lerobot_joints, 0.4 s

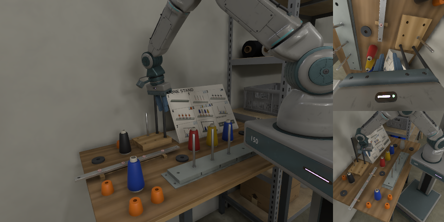R joints 28 40 -24 97 4 48 -86, 395 -407 206, -18 -11 -98, 58 -82 -2, 24. Torso joints 613. Base. Camera 534 409 392, -18 -96 -23, -98 20 -5
{"j1.pos": 28.4, "j2.pos": 39.6, "j3.pos": -24.0, "j4.pos": 97.2, "j5.pos": 4.0, "j6.pos": 48.5, "j7.pos": -85.7, "grip.pos": 22, "t1.pos": 613.0, "forward.pos": 0.0, "left.pos": 0.0, "turn_left.pos": 0.0}

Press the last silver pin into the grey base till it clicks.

{"j1.pos": 33.9, "j2.pos": 45.6, "j3.pos": -17.6, "j4.pos": 83.1, "j5.pos": -2.5, "j6.pos": 49.3, "j7.pos": -105.1, "grip.pos": 22, "t1.pos": 613.0, "forward.pos": 0.1, "left.pos": 0.0, "turn_left.pos": 0.0}
